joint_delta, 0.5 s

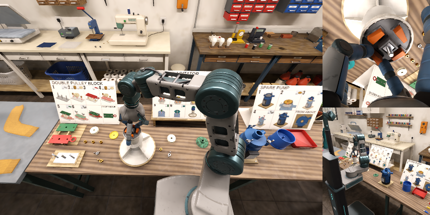R joints 21 -85 16 95 -7 61 -19, 374 331 218, 0 14 -99, 0 99 14, 18, tips 0 -18 157, 97 0 156, 0 18 158, -97 0 156. Torso joints 594. Base. Head 3 49. Camera 18 167 763, 66 3 -75, 5 -100 0

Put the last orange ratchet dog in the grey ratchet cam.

R467516519474539558483485t500512494i500500500m500476486r500500500 B500500500 E501500
